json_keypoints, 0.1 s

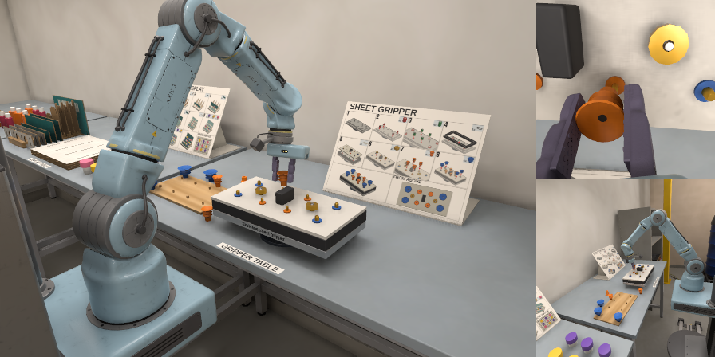R 510 -2 987, -23 -7 -97, -26 97 0, 32. Base. Camera -243 -644 1370, 69 62 -37, 66 -75 -4
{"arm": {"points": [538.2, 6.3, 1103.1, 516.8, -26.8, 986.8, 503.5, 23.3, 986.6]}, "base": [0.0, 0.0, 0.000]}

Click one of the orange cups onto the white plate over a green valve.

{"arm": {"points": [537.7, 4.0, 1102.2, 514.6, -20.4, 985.3, 504.2, 18.8, 986.2]}}
